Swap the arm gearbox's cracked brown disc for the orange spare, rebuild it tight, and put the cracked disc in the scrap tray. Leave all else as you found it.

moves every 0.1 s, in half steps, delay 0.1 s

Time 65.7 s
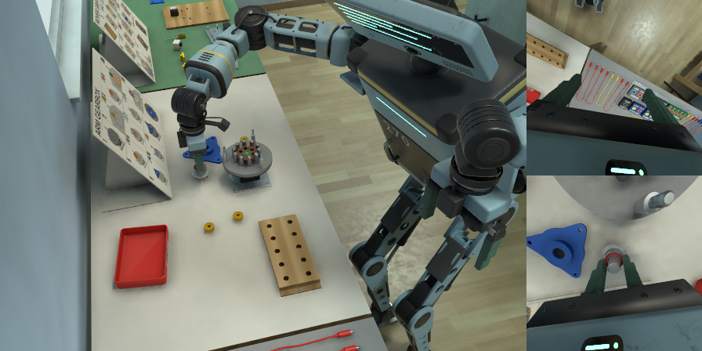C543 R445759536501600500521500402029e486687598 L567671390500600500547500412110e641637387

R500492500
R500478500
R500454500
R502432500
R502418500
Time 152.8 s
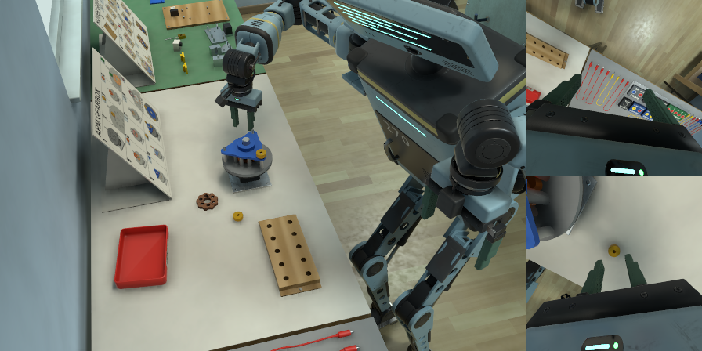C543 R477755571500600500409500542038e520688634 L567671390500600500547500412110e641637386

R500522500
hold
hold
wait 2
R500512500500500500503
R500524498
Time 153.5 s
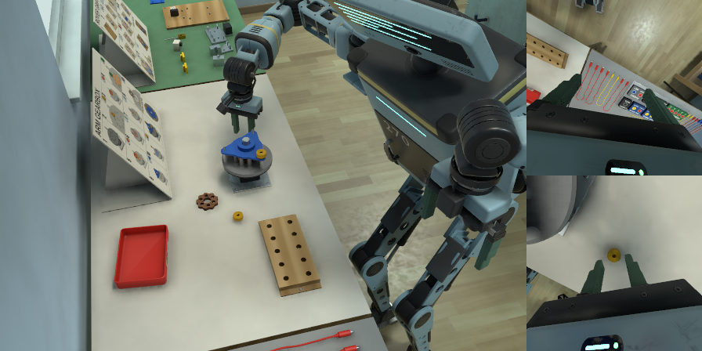C543 R476760571500600500409500542038e519688633 L567671390500600500547500412110e641637387

R500530498
R500530500
R500526500
R500518500
R500510500
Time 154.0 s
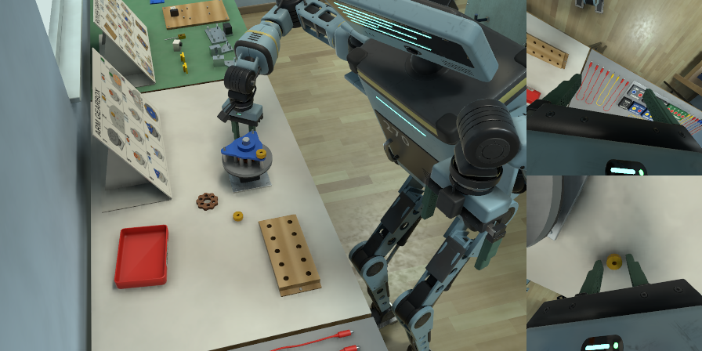C543 R477767571500600500409500541041e517689632 L567671390500600500547500412110e641637386

hold
hold
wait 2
R500500500500500500460
hold
hold
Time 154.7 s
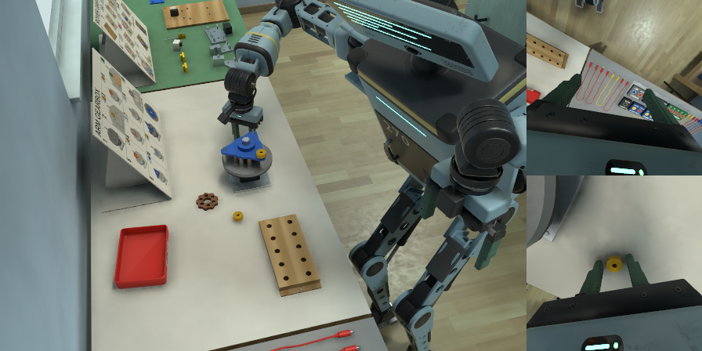C543 R477768571500600500409500542028e517689632 L567671390500600500547500412110e641637387

hold
R500492500500498500500
R500480500500494500500
R500470500500486500500
R500466498500472500500
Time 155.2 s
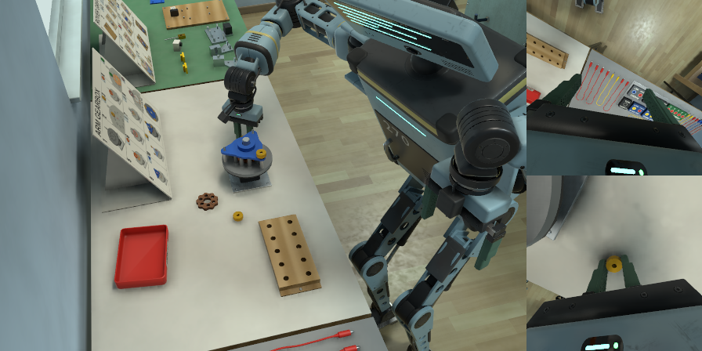C543 R477765571500600500408500538026e518689632 L567671390500600500547500412110e641637386

R501466496500464500500
R501466494500462500500
R503468492500462500500
R504470489500464500500
R505470485500464500500
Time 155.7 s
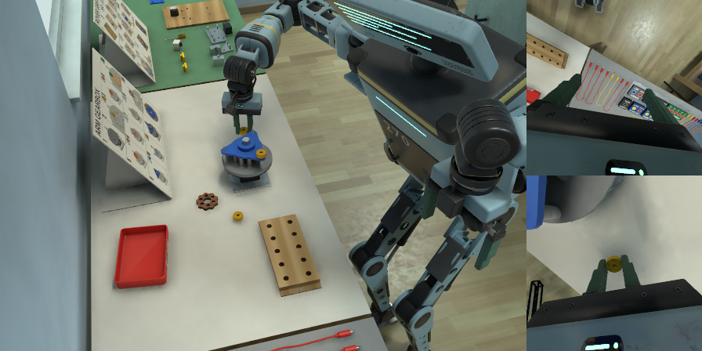C543 R477756570500600500400500506026e519688633 L567671390500600500547500412110e641637386

R505470483500462500500
R505472481500462500500
R507472481500462500500
R507472481500462500500
R507472481500464500500
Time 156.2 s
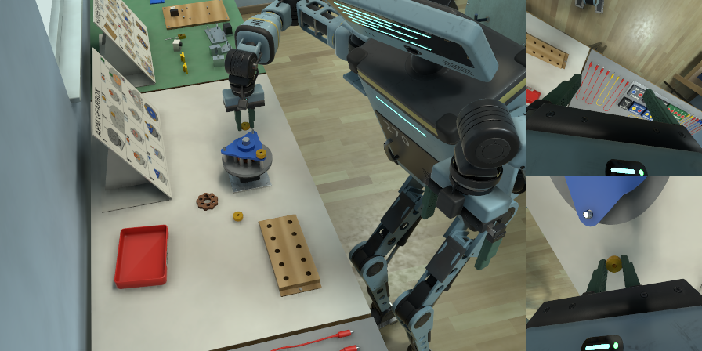C543 R478749565500600500404500474026e517687632 L567671390500600500547500412110e641637386

R505472481500464500500
R505472481500462500500
R505472481500462500500
R507472481500462500500
R507470481500462500500
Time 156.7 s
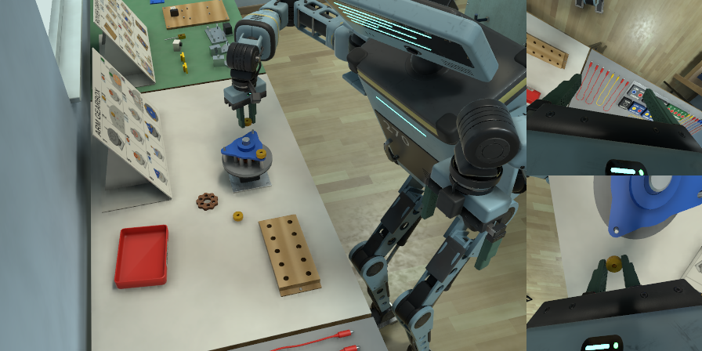C543 R480741560499600500419499442026e514687629 L567671390500600500547500412110e641637387

R505470481500464500500
R505472481500464500500
R505472483500462500500
R507472481500462500500
R507472481502464500500e480488486
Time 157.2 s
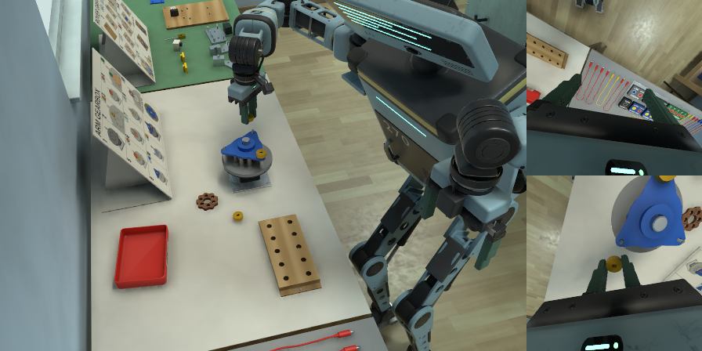C543 R482733555499600500445499417026e510686627 L567671390500600500547500412110e641637387

R505472481502464500500
R505472481500462500500
R507480483500462498500
R504486487500462500500
R502494488500464500500
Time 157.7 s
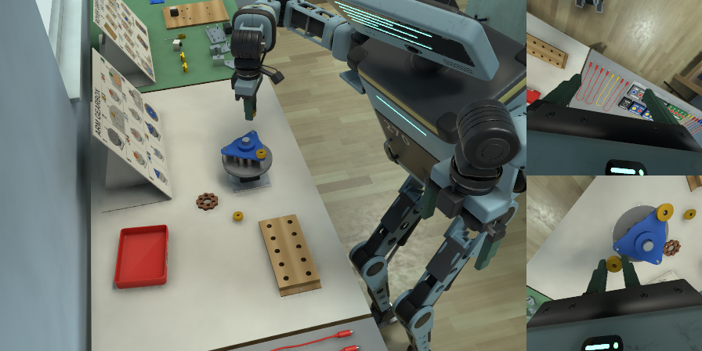C543 R483726549500600500481500402026e504684622 L567672390500600500547500412110e641636386

R504506490500464500500
R503516494500462500500
R500524498500462500500
R500530500500470500500
R500532500500484500500
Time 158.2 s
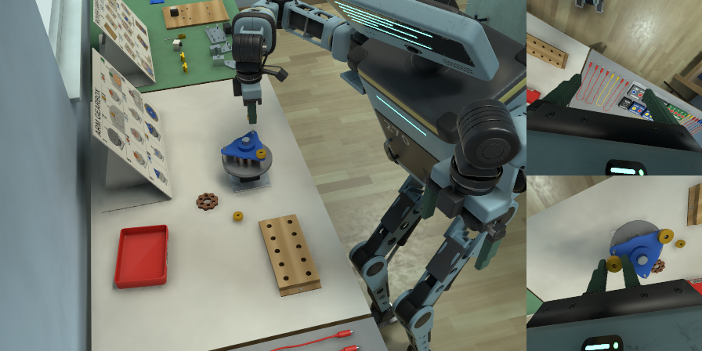C543 R484730548500600500516500401026e504685621 L567671390500600500547500412110e642636386

R500524500500494500500
R500512500
hold
hold
hold
hold
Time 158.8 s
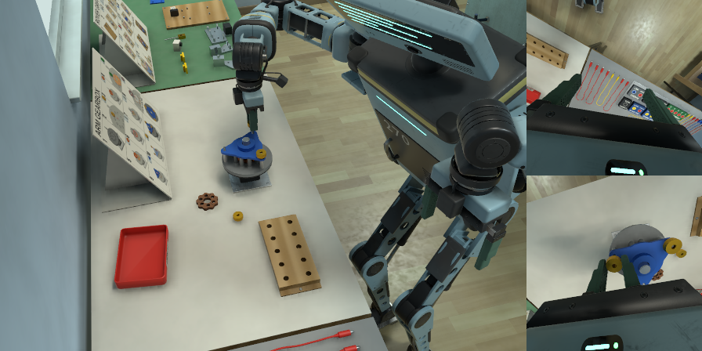C543 R484734548500600500521500402026e504686622 L567671390500600500547500412110e642636386

R500506500
R502514502
R502518502
R500516500
R500514500
R500514500500504500500
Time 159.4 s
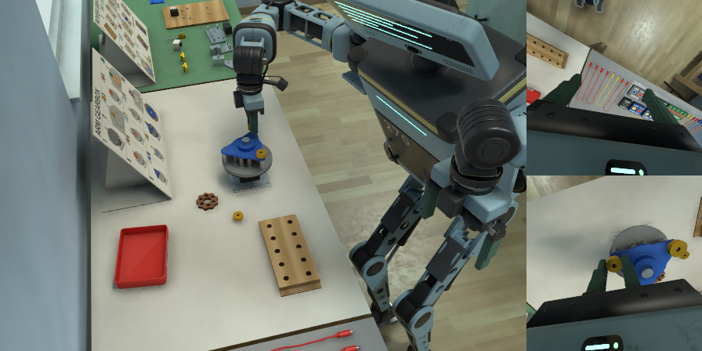C543 R484737548500600500520500402026e504687622 L567671390500600500547500412110e642636386

R500508500500528500500
R502504502500554500500
R502504502500568500500e500496500
R502504502500566500500
R502504502500542500500
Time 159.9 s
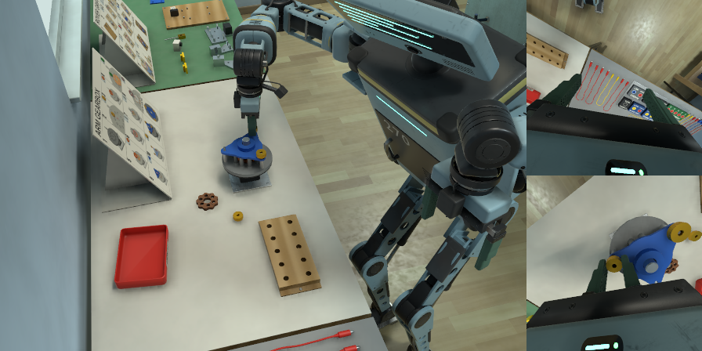C543 R484738548499600500481500402026e504686622 L567672390500600500548500412110e641637386

hold
hold
hold
hold
R502504502500500500510
R502504502500500500504
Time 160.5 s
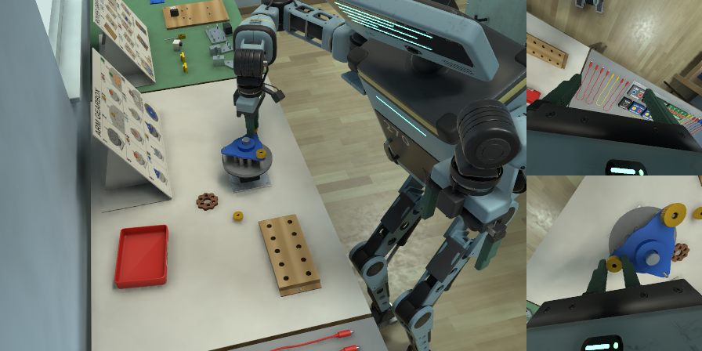C543 R484738548499600500469500405026e504686622 L567672390500600500547500412110e641636386

hold
hold
hold
hold
R491498507
R472496520
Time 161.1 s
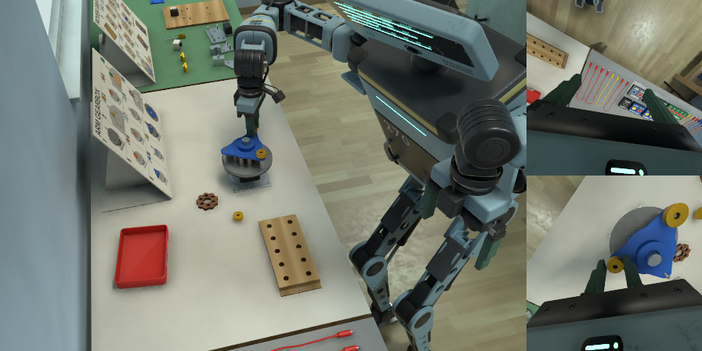C543 R483739548499600500469500405030e505687622 L567671390500600500547500412110e641636386

R467496517
R476496496
R510498475
R554500467
R566500481
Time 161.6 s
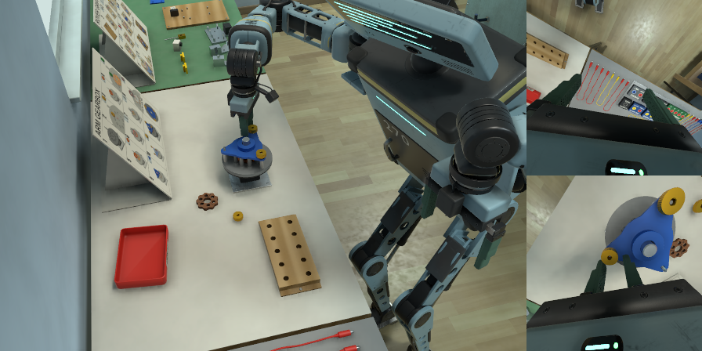C543 R484738547500600501469501405031e503687621 L567671391500600500547500412110e641636387

R542500501498500500500
R496500524
R446500531
R431500521
R457502501
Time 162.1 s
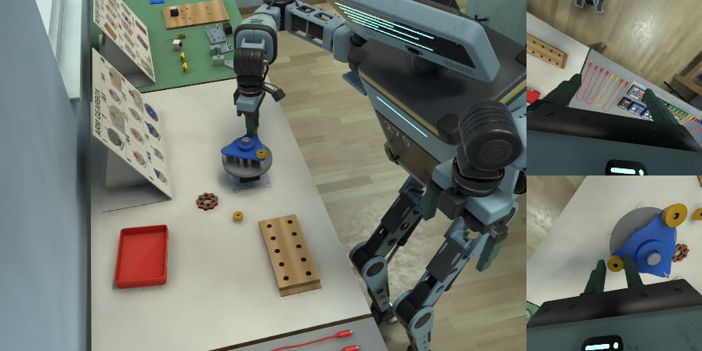C543 R480738549500600500470500405030e505687623 L567672390500600500548500412110e642636386

R504502478e481496482
R552498468e488494490
R566498481e500494500
R544498502
R496500524
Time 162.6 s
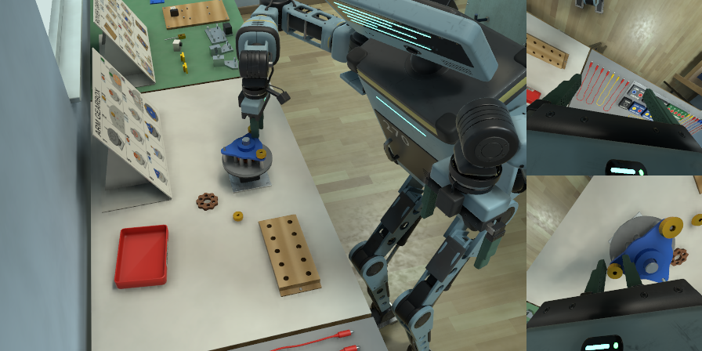C543 R489738546499600501470500405030e504686622 L567672390500600500547500412110e641637387

R446500533
R431500521
R455500500
R504500478
R554500469
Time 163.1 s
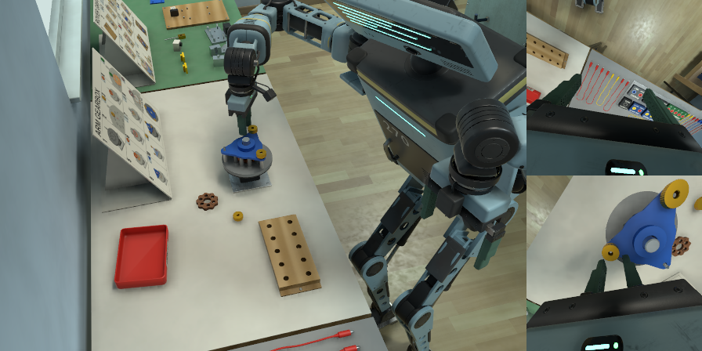C543 R480738548500600500469500405031e503686621 L567671391500600500547500412110e641637387

R568500481
R542500501
R496500524
R446500531
R431500521
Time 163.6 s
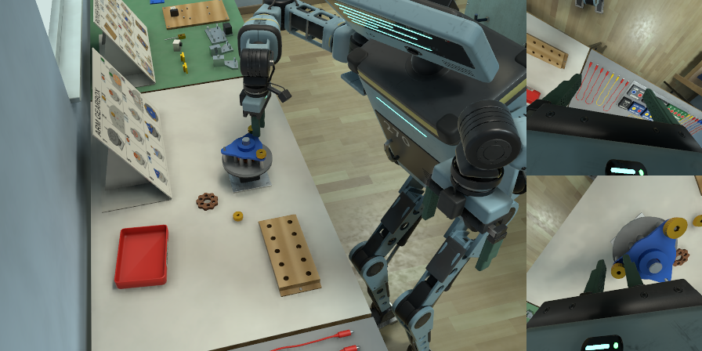C543 R484738548500600499470499405031e505687623 L567672390500600500548500412110e642637386

R457502501
R504502478
R554500469
R566500481
R542498501
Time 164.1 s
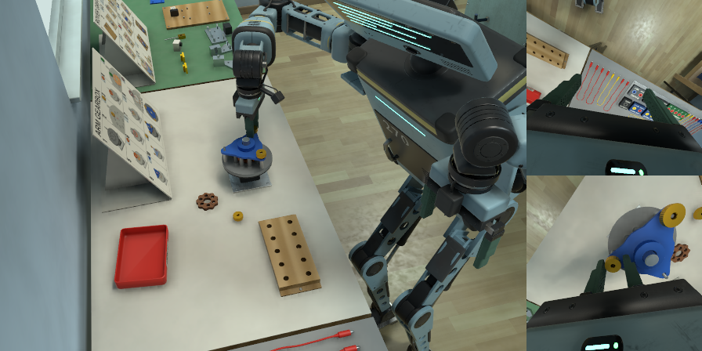C543 R487739546500600501469500405030e503687621 L567671391500600500547500412110e641637387

R496500524
R446500531
R431500521
R457500501
R504500478e481496482
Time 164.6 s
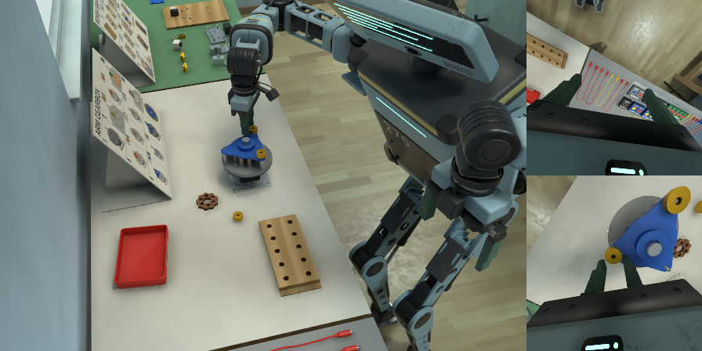C543 R479739550500600500469500405030e505687623 L567672390500600500548500412110e642637386

R554500469e488492490
R566500481
R542498501
R496500524
R446502531
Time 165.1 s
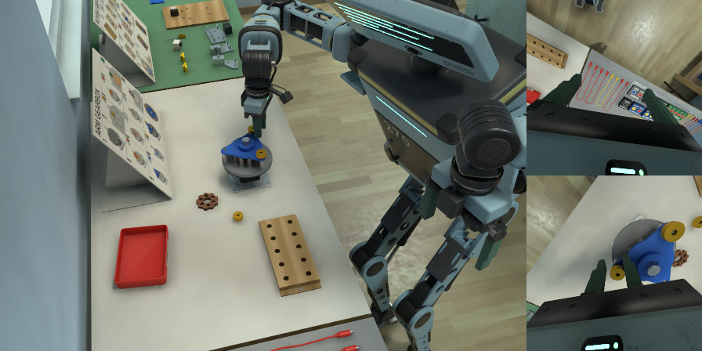C543 R489738547499600501469500405030e504686622 L567672390500600500547500412110e641637387

R431502521
R457502501
R501500482
R545498473
R557500486
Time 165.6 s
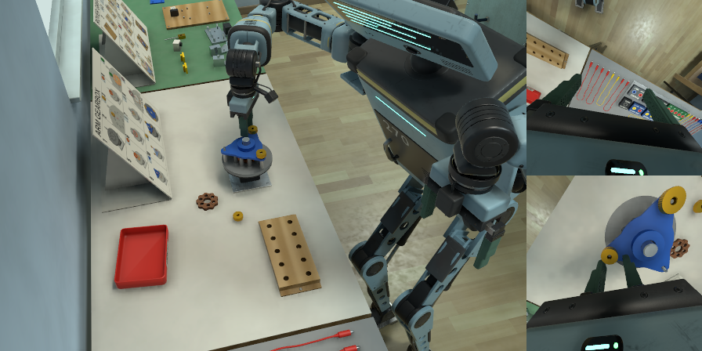C543 R483739547500600501469501405030e503687621 L567671391500600500547500412110e641637387

R536500500
R499500518
R461500524
R453500516
R469500501
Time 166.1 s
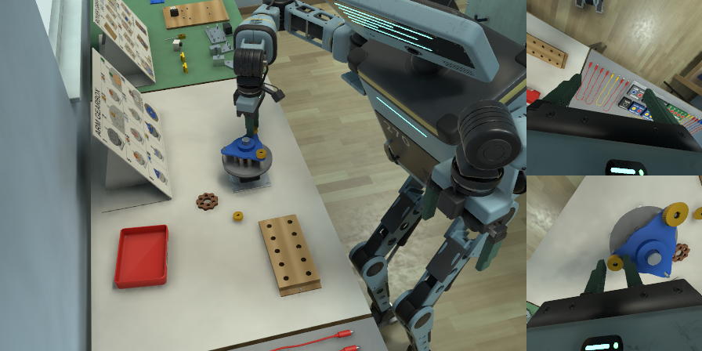C543 R482739549500600500470500405030e505687623 L567672390500600500548500412110e642637386

R503500484
R539500476
R547500486
R530500503
R497500518
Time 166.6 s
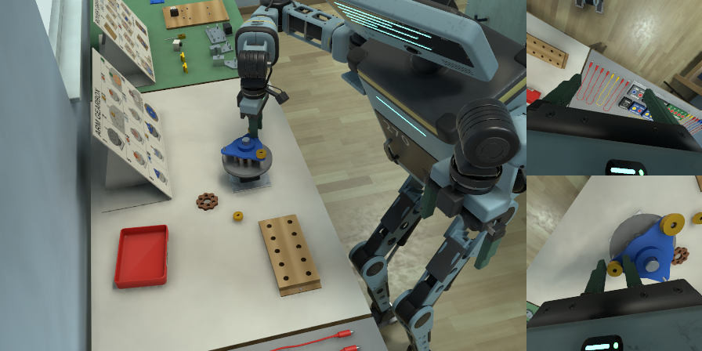C543 R487739547500600501469500405030e503687621 L567671390500600500547500412110e641637387

R461500524
R453500516
R469502501
R502502486
R538500478e490494490
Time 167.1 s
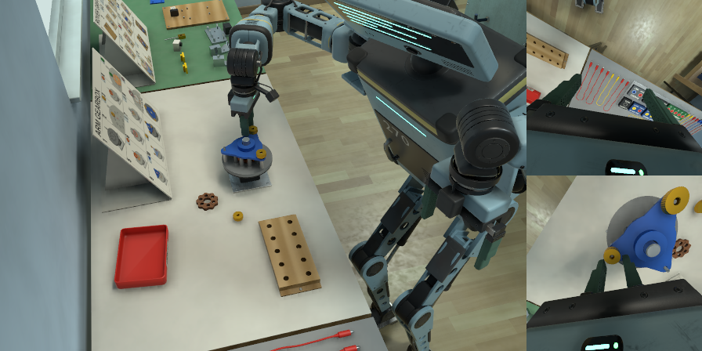C543 R481739548500600500469500405030e503687621 L567671390500600500547500412110e641637387

R547500486
R530500501
R506500511
R480500509
R473500505
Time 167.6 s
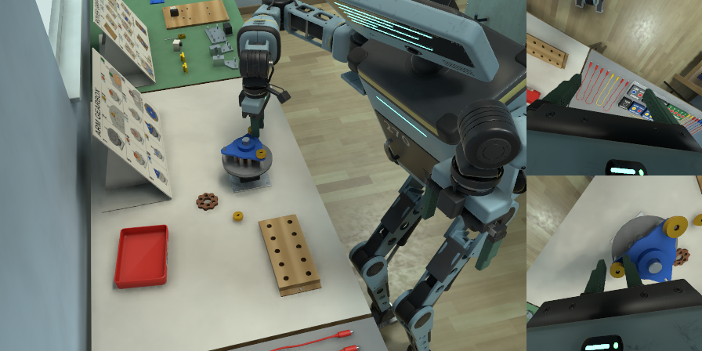C543 R487739547500600500470500405030e505686622 L567672390500600500548500412110e641637386

R481500503
hold
hold
hold
hold
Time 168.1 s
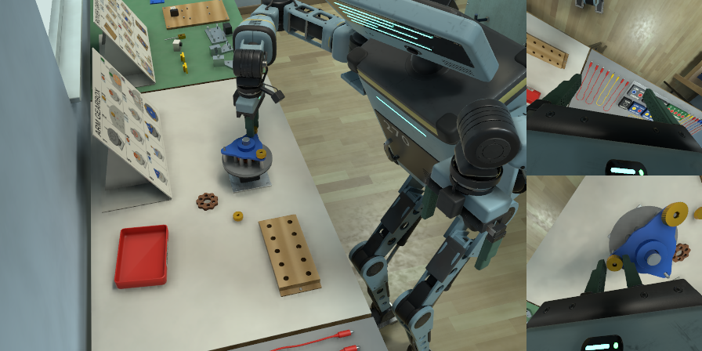C543 R484739548500600500469500405030e504686622 L567671390500600500547500412110e641637387

R500500500500500500470
hold
hold
hold
R502500500500506500500
R502500500500530500500
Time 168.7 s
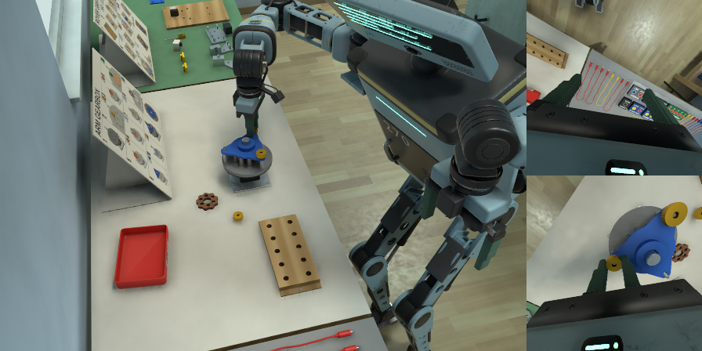C543 R484739548500600500469500405025e504686622 L567671390500600500547500412110e641637387

R502500500500558500500
R502500500500584500500
R502500500500602500500
R502500500500610500500
R500500500498612500500
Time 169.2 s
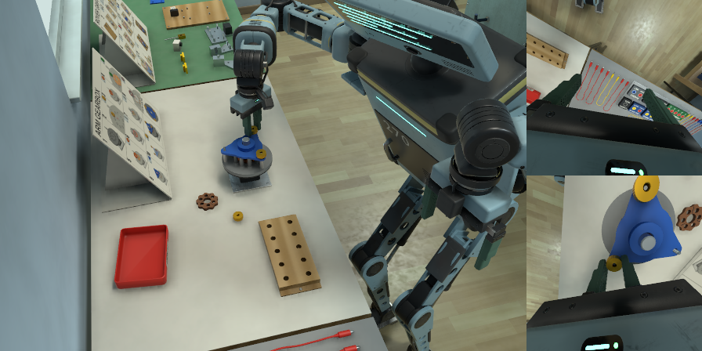C543 R484739548499600500416500445026e504687622 L567671390500600500547500412110e641637387

R500500500498610500500e500494500
R500500500500608500500
R500500500500594498500
R500500500500574498500
R502500500500546500500
